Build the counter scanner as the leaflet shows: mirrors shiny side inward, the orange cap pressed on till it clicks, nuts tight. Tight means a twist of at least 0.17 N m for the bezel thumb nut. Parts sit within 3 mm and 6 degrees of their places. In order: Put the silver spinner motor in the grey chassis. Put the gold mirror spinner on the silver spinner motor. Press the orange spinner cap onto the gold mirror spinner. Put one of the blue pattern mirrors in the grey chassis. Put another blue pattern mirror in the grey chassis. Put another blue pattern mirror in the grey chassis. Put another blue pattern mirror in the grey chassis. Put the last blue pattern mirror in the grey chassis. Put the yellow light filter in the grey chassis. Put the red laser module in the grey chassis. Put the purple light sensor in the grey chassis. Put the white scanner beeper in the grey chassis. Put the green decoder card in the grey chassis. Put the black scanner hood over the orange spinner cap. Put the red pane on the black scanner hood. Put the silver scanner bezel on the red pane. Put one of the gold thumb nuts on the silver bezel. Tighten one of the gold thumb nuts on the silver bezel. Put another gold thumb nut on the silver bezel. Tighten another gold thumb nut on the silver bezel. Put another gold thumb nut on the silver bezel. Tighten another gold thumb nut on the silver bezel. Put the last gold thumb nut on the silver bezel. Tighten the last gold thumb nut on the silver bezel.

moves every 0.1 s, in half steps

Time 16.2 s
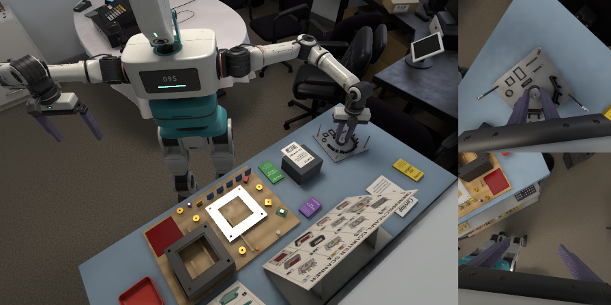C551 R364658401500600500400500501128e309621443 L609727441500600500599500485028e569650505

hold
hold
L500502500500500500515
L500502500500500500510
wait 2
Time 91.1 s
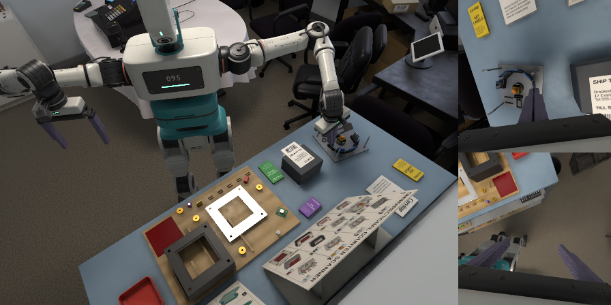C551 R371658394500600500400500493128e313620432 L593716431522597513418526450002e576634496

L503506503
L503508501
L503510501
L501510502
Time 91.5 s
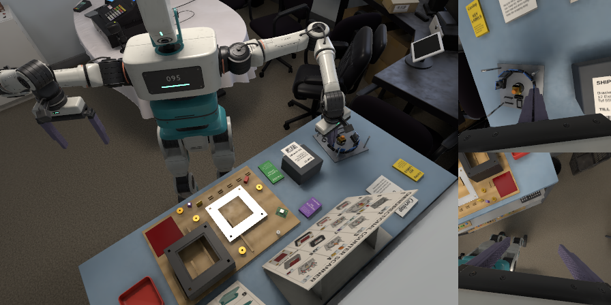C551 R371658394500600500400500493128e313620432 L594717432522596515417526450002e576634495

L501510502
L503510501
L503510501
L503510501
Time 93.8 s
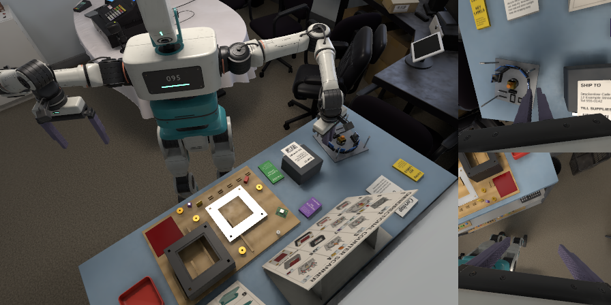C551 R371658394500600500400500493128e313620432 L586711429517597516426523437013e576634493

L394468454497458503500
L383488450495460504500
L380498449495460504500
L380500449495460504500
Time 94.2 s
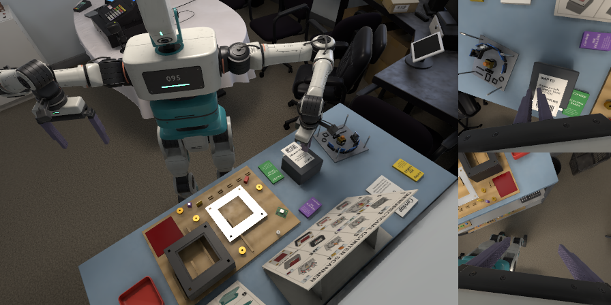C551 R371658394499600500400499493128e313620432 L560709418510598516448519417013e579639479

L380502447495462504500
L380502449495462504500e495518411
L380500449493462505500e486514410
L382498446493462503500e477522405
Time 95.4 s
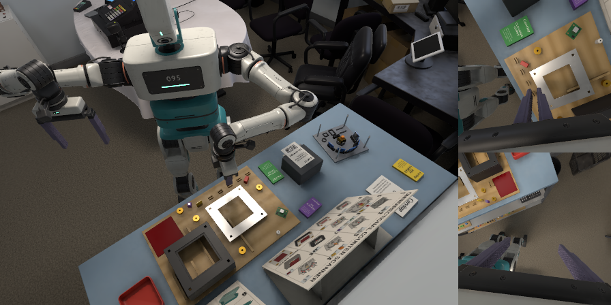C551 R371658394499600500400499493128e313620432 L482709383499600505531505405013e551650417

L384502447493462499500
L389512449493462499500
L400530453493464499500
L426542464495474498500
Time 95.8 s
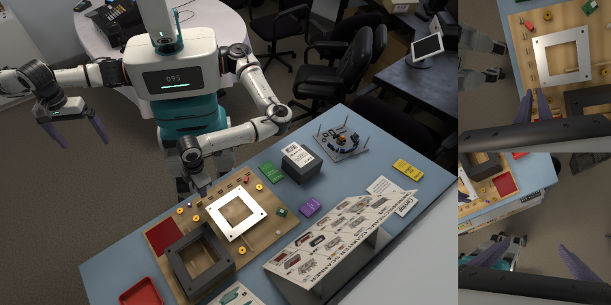C551 R371658394499600500400499493128e313621432 L459713372500600502555501417013e529652404

L461546480496488500500
L488536492
L501518497
hold
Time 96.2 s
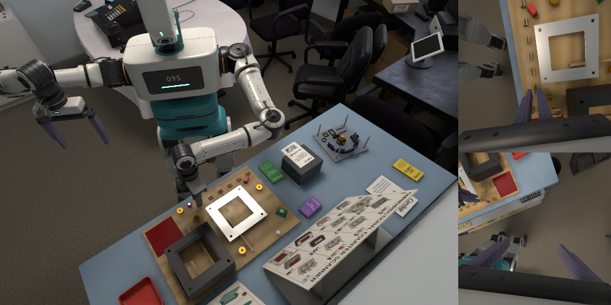C551 R371658394499600500400499493128e313621432 L456719371500600500558500419013e524655403

L502502499500500500500
L500500500
L500500500
L500506500
L503520501
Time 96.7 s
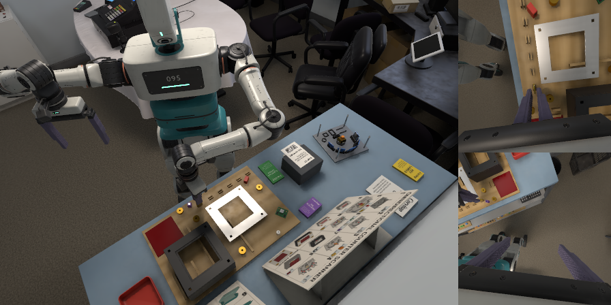C551 R371658394500600500400500493128e313621432 L456719371500600500558500419013e524655403

L503528501
L500528500
L500520500
L501510502
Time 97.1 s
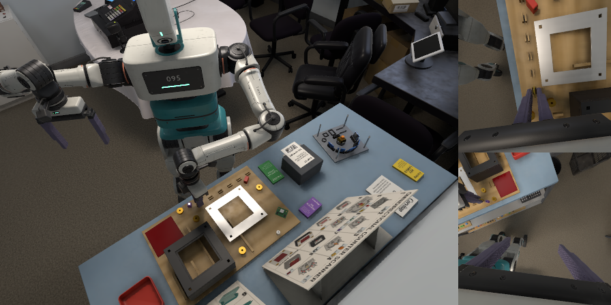C551 R371658394500600500400500493128e313621432 L456725371500600500558500418013e524658403

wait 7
L500500500500500500487
hold
hold
hold
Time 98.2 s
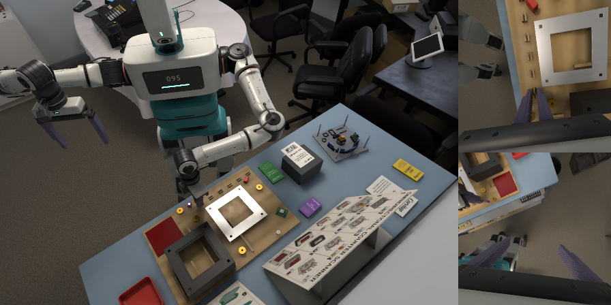C551 R371658394500600500400500493128e313621432 L456725371500600500558500418005e524658403

hold
hold
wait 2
L500492500
L500480500
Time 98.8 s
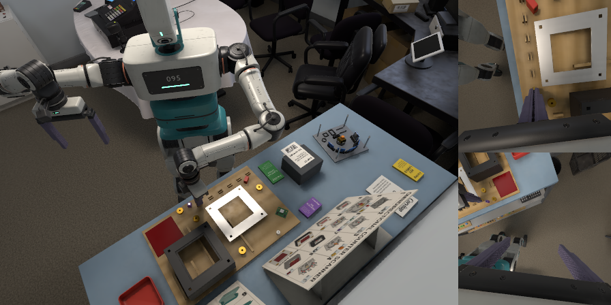C551 R371658394500600500400500493128e313621432 L456724371500600500558500418002e524658403

L503462501500502500500
L506442504
L526428515500504500500
L562426533502506499500
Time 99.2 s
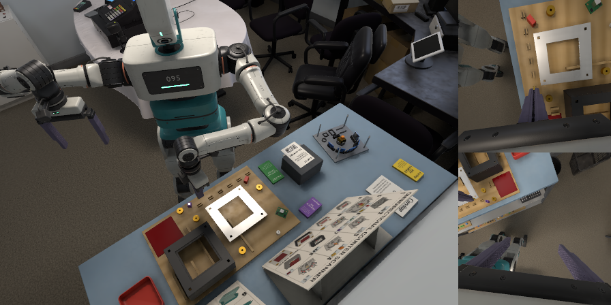C551 R371658394500600500400500493128e313621432 L461711373500600499556500417002e528652403

L591440546502506499500
L609470556502506499500
L617492561502506499500
L620500562
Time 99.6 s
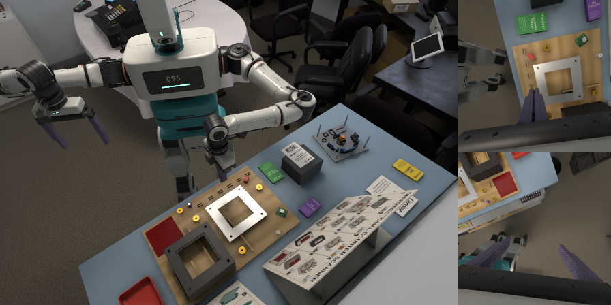C551 R371658394500600500400500493128e313621432 L481705384499600499552499415002e549649415

L621502564504504498500
L621502564504506498500
L621502564502506499500
L620502562502506499500
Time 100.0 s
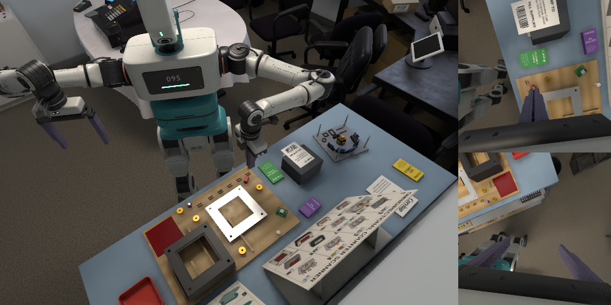C551 R371658394500600500400500493128e313621432 L510705399499600499549500413002e570647439

L620502562
L620500562502504499500
L620500562501506497500
L618500563501506497500
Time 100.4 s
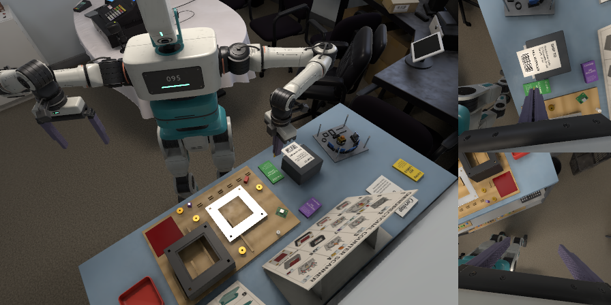C551 R371658394500600500400500493128e313621432 L537705413500600500545500411002e579641471

L617500561502506499500
L619500560500504500500e482468621
L619500560500504500500e474474609
L619500560501506497500e472478588
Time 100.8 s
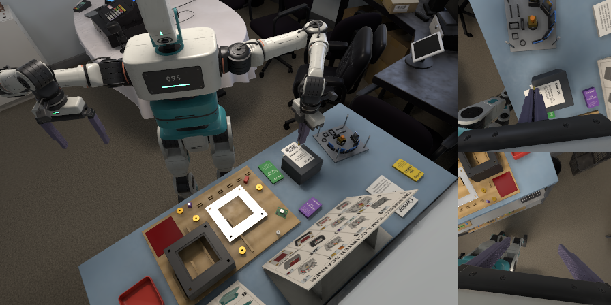C551 R371658394500600500400500493128e313621432 L563705426499600500542500409002e575633498

L618500563501506497500e471484571
L618500563501506497500e474488557
L619502560501506497500e479488542
L619506560501506497500e485492526
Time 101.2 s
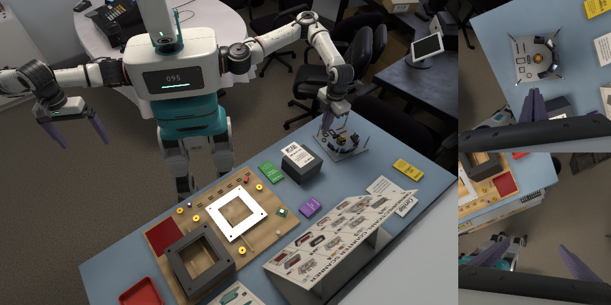C551 R371658394500600500400500493128e313621432 L589705440499600500538500408002e569630511

L606526555e493502514
L589556545499504498500
L563570530
L530564515
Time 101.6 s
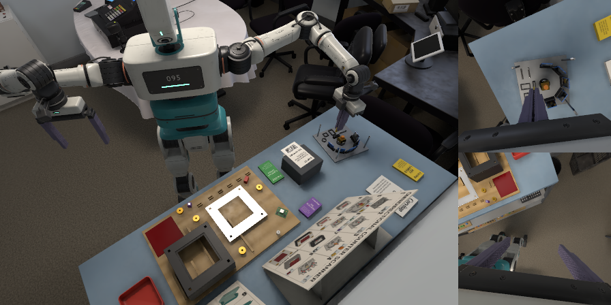C551 R371658394500600500400500493128e313620432 L605715449499600500536500407002e569631513

L508542503
L502518499
hold
L499500498
hold
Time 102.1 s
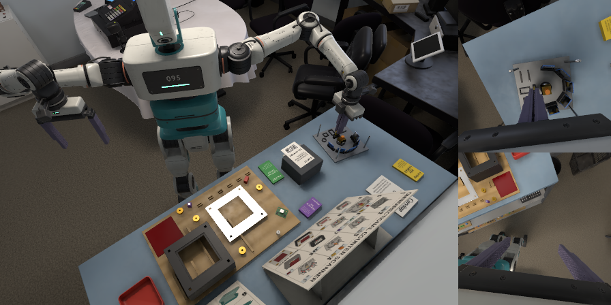C551 R371658394500600500400500493128e313620432 L606720449500600500536500407002e569631511

hold
hold
L499502498
L497504499
L498506501
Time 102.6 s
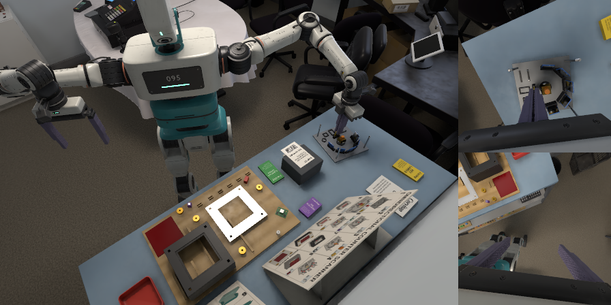C551 R371658394500600500400500493128e313620432 L606721449500600500536500407002e569631511

L500508500
L500510500
L500510500
L500512500
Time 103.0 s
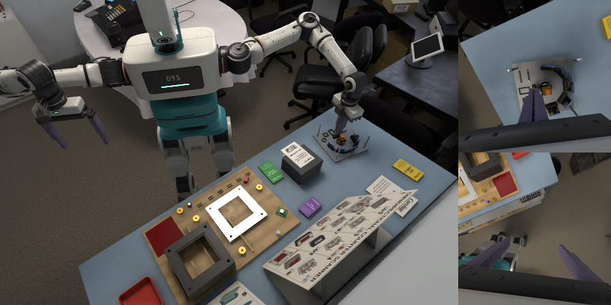C551 R371658394500600500400500493128e313620432 L606722449500600500536500407002e570631511

L500500500
hold
hold
L500500500
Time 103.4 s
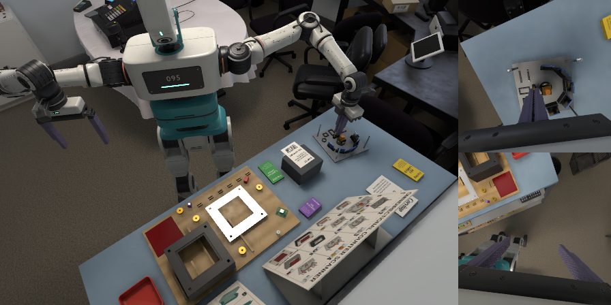C551 R371658394500600500400500493128e313620432 L606722449500600500536500407002e570631511

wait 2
L500500500
L500496500
L500494500
L500496500
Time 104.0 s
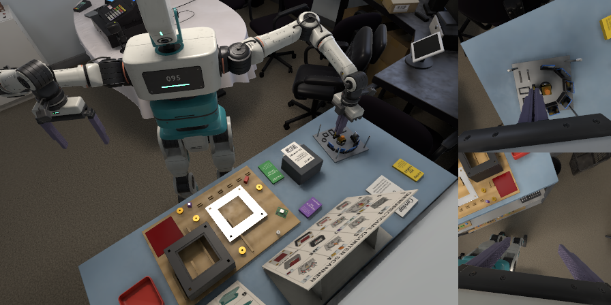C551 R371658394500600500400500493128e313620432 L606722449500600500536500407002e570631511

L500498500
hold
hold
hold
L501502502499502503500
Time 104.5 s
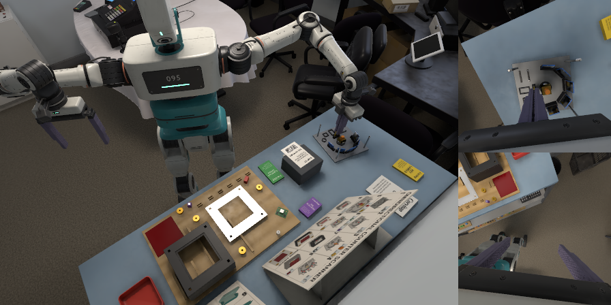C551 R371658394500600500400500493128e313620432 L606721449500600500536500407002e570631511

L501506502
L500508500499500503500
L500508500
L500508500
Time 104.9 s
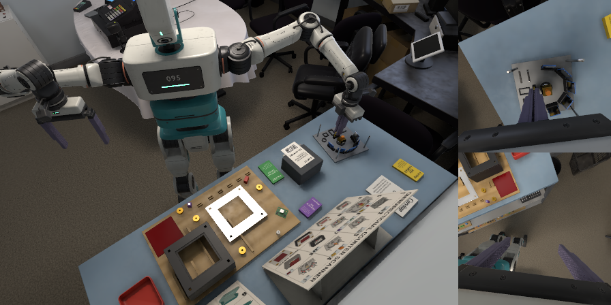C551 R371658394500600500400500493128e313620432 L606723449498600499535500406002e570631511

L500508500
L500508500
L500510500
L500510500
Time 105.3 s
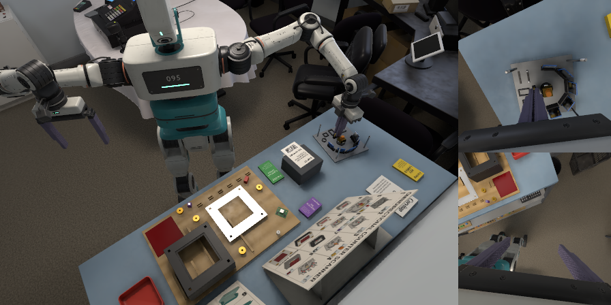C551 R371658394500600500400500493128e313620432 L606725449498600499535500406002e570632510

L500506500
hold
hold
L500502500
hold
hold
hold
L500500500
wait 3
L500500500500500500514
L500500500500500500508
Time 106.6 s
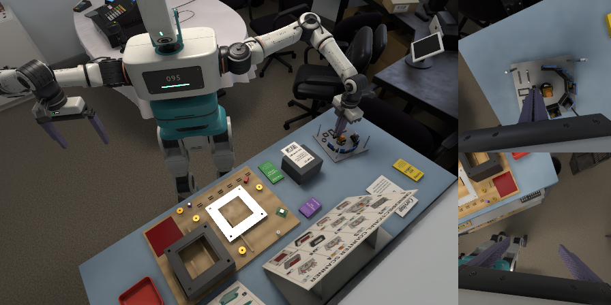C551 R371658394500600500400500493128e313620432 L606725449498600499535500407002e570632510

hold
hold
L500496500
L500478500500498500500
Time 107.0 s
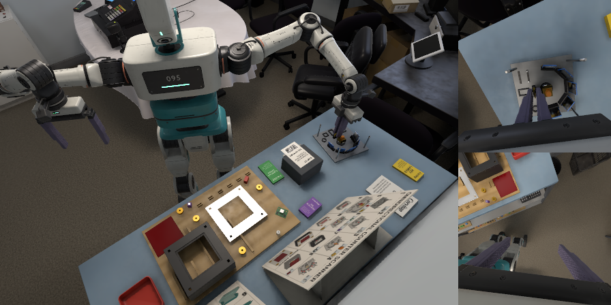C551 R371658394500600500400500493128e313620432 L606724449498600499536500407010e570631510

L493458499500494500500
L470434486500484500500
L444424471500474500500
L417446457502472499500e497494503
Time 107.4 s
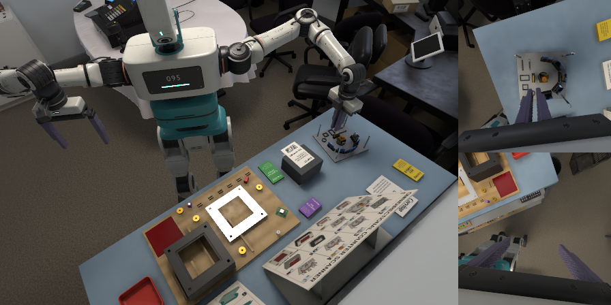C551 R371658394500600500400499493128e313620432 L597710445499600499549499413010e568629513

L397476446502474499500e507506491
L388492441501474502500
L385498440499476503500
L384502443501476502500
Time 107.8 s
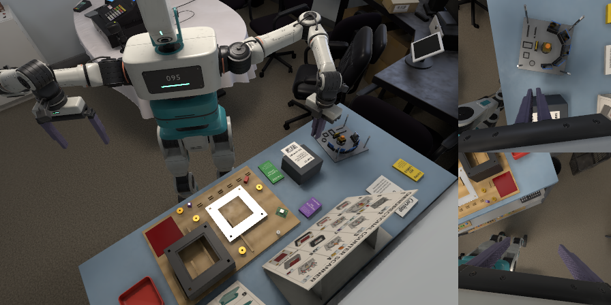C551 R371658394500600500400500493128e313620432 L573708432500600499564500423010e571629508

L384502443501476502500
L386500442501476502500
L386500442500476500500
L386500442500476500500
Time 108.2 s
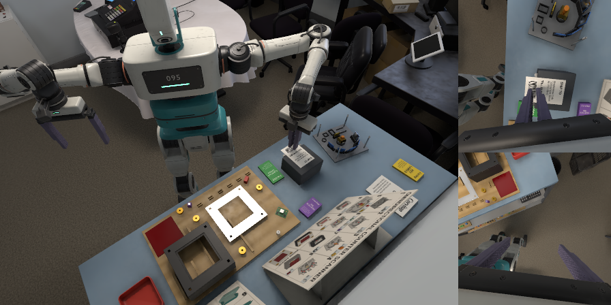C551 R371658394499600500400499493128e313620432 L551708421500600500575500434010e577634491

L386500442499476503500
L386500442499476503500
L387502444500476500500
L386502442500474500500e472540358
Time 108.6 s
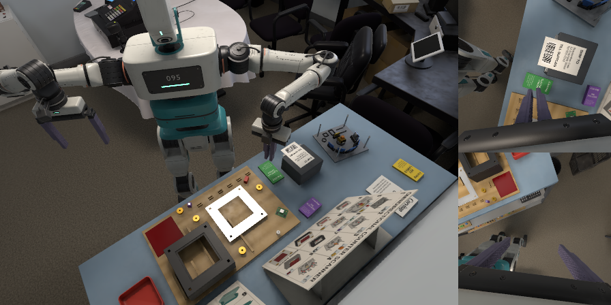C551 R371658394499600500400499493128e313620432 L523708407500600500587500451010e578644463

L389510443501474502500e462530369
L401532451501478502500
L420552460498484501500
L453556476498490501500
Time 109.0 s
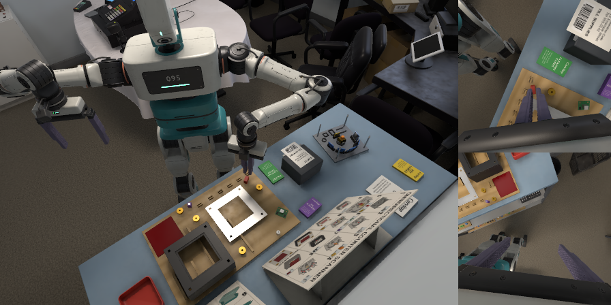C551 R371658394499600500400499493128e313620432 L505715397501600501593500463010e568652437

L481546491
L497526499
hold
hold
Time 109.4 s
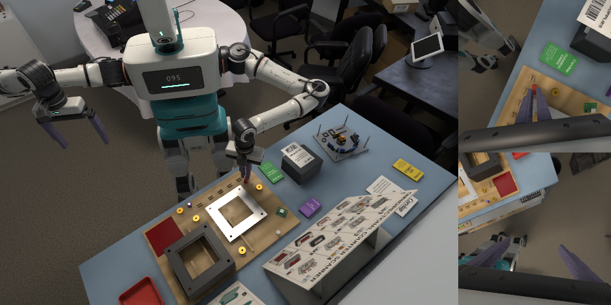C551 R371658394500600500400500493128e313620432 L502721396500600500594500465010e566655436

L500500500500500500514
hold
hold
hold
hold
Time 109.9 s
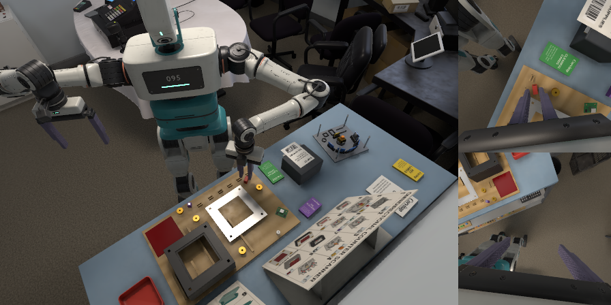C551 R371658394500600500400500493128e313620432 L502721396500600500594500465024e566655436

L503508501500502500500
L503518501500504500500
L503524501500504500500
L500524500
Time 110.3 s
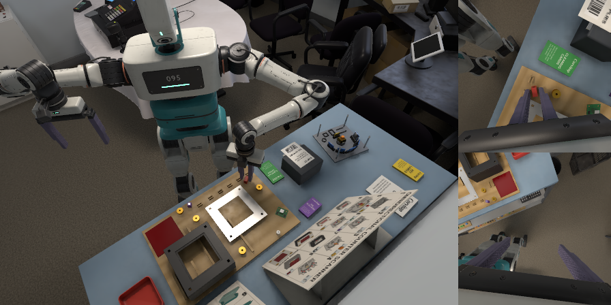C551 R371658394500600500400500493128e313620432 L503725396500600500593500463024e566656436

L500516500
L500506500
hold
hold
L500500500498500501476
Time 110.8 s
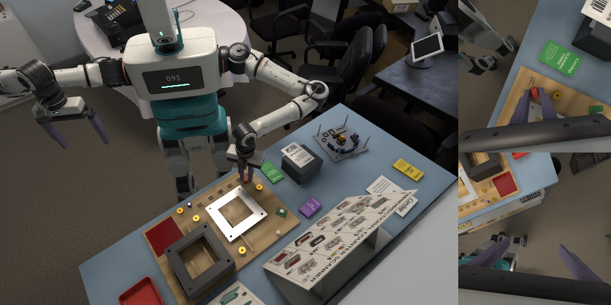C551 R371658394500600500400500493128e313620432 L503726396500600500593500463024e566657436

hold
hold
hold
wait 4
L500496500
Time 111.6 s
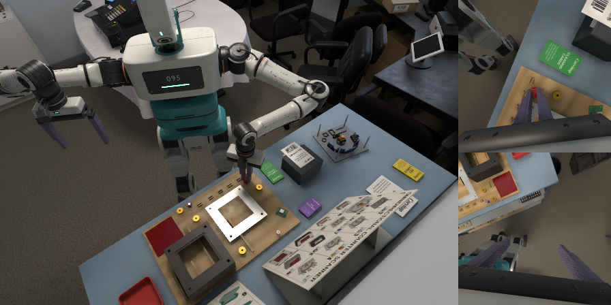C551 R371658394500600500400500493128e313620432 L503726396500600500593500463013e566656437

L500480500500498500500
L503456501500494500500
L514428507502486499500
L529410518502480499500
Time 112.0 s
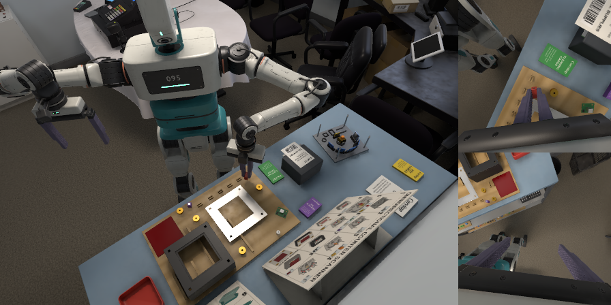C551 R371658394500600500400500493128e313620432 L504717397500600500595500468013e568653437

L556416535500476500500
L582438550500476500500
L599468560503478501500
L607492563503480501500
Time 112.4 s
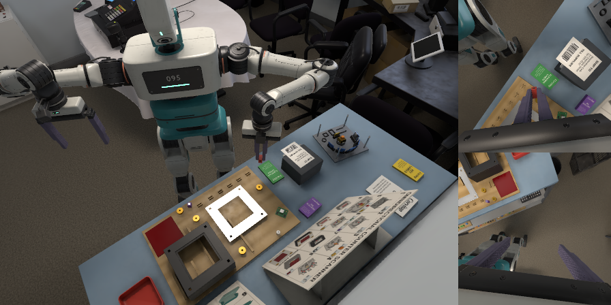C551 R371658394500600500400500493128e313620432 L517703405499600499599500483013e576644457

L608500565502480499500
L608500565501480497500
L608502565502482499500e489460637
L610502564502482499500e477468625
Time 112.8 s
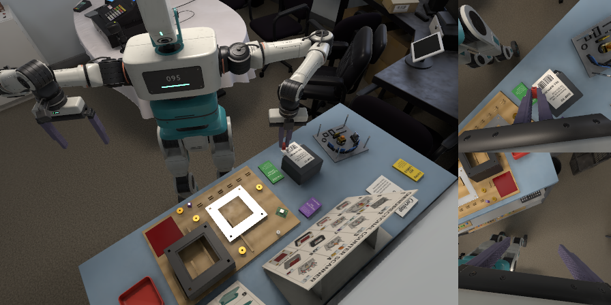C551 R371658394500600500400500493128e313621432 L541703419499600500600501498013e577635489

L610500564500480500500
L608500565499480498500
L608500565501480497500
L609500562501480497500e468488557
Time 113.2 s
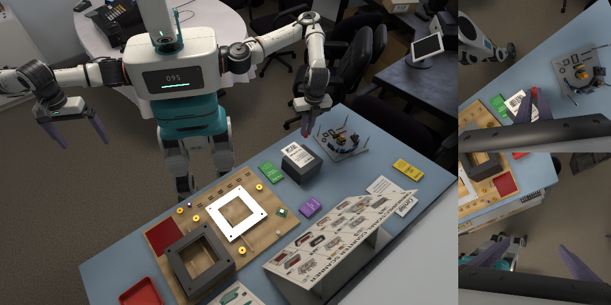C551 R371658394500600500400500493128e313620432 L568703435499600499599501515013e570629511

L609500562502480499500e472492547
L608504565502480499500e478498535
L605518564501478497500
L596538557501480497500
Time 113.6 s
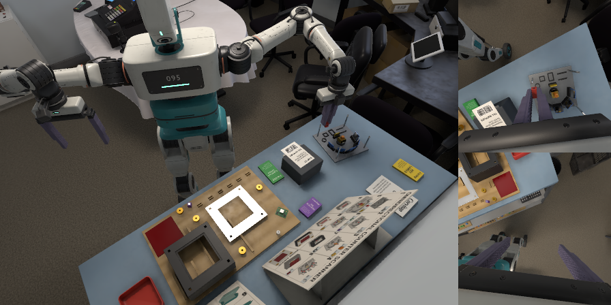C551 R371658394500600500400500493128e313620432 L591705450499600500595501530013e564628519

L572568541501488497500
L545586524501494497500
L522576510e509514490
L508552503499500498500e505514496
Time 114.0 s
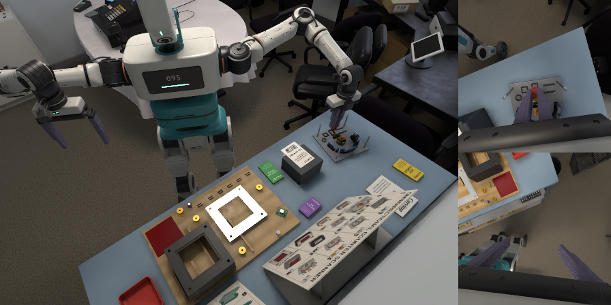C551 R371658394500600500400500493128e313621432 L603721456499600500593501536013e566630517

L499524498
L499506498
hold
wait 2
L500502500
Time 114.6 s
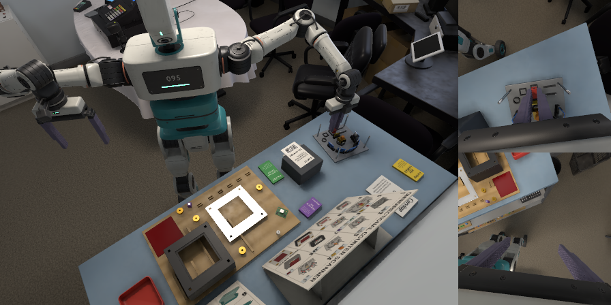C551 R371658394500600500400500493128e313620432 L603724456500600500593500536013e566631517

L498506501
L498508501
L500508500
L502510499
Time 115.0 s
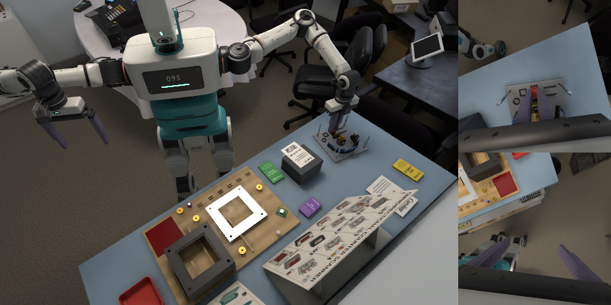C551 R371658394500600500400500493128e313620432 L603725456500600500593500536013e566631516

L500510500
hold
L500500500
hold
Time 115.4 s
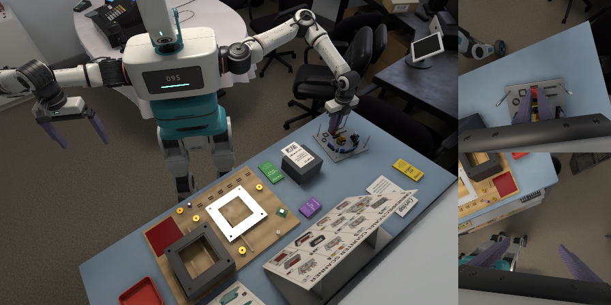C551 R371658394500600500400500493128e313620432 L603726456500600500593500536013e567631516

hold
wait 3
L500500500500498500514
L500500500500498500511
hold
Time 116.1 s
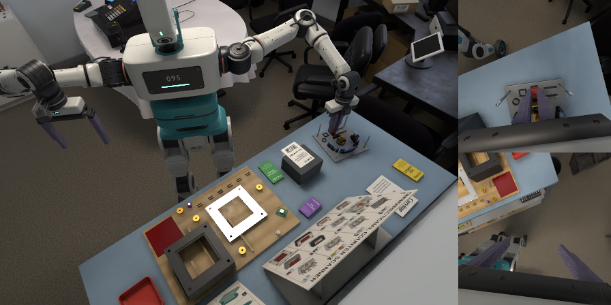C551 R371658394500600500400500493128e313620432 L603726456500600500593500537013e567631516

hold
hold
hold
L500492500500502500500
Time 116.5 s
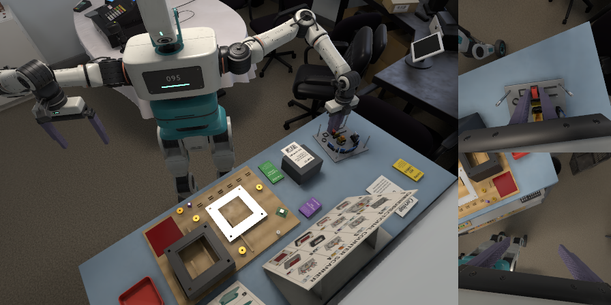C551 R371658394500600500400500493128e313620432 L603726456500600500593500537024e567631516

L500470500500506500500
L491442495500514500500
L471416482500530500500
L444414465500542500500e491490510
